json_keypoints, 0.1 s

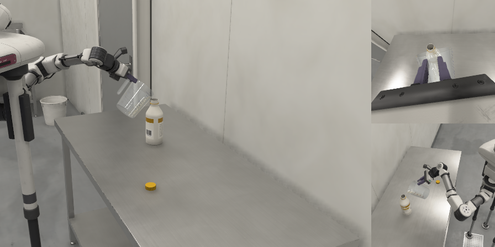R 675 -338 358, 71 -37 -60, -47 -89 0, 22. Camera -1136 -1161 899, 89 28 -35, 31 -95 3
{"arm": {"points": [589.3, -293.6, 429.7, 684.3, -320.0, 358.2, 664.8, -357.0, 358.2]}}

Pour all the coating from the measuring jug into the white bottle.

{"arm": {"points": [569.7, -300.0, 424.8, 660.5, -338.8, 355.9, 650.9, -356.4, 356.0]}}
